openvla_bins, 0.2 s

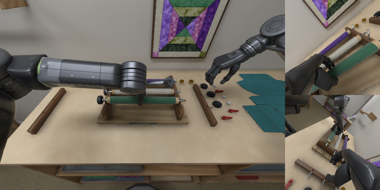R 331 -60 480, 0 71 70, -100 0 1, 36, tips 15 21 124, 24 72 125, 6 73 125, -10 40 66, -21 39 59. L -10 23 489, 0 71 70, 0 70 -71, 26, tips 15 -26 124, 24 -68 125, 6 -68 125, -10 -40 61, -21 -40 55. Base. Head 0 36. Camera 462, 0 -71 -70

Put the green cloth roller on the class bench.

128 128 128 128 128 128 95 128 128 128 128 128 128 128 128 128 128 128 128 128 128 128 124 103 104 128 131 132 30 129 127 127 128 128 128 128 128 128 128 128 127 128 128 127 128 128 128 128 128
